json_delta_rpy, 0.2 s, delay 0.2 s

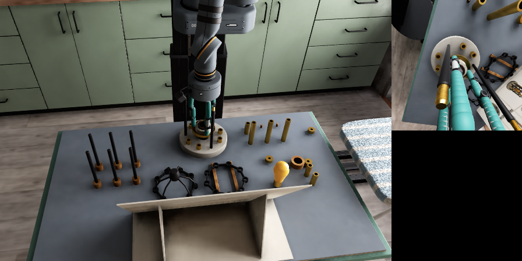R 437 -3 89, 0 1 -100, 27 96 1, 54. Base. Camera 1279 -61 863, -72 3 -69, 3 100 1

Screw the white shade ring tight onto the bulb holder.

{"arm": {"position": {"x": 0.0, "y": 0.0, "z": 5.5}, "rotation": {"roll": -0.4, "pitch": 0.1, "yaw": -0.1}, "grip": 0.53}}
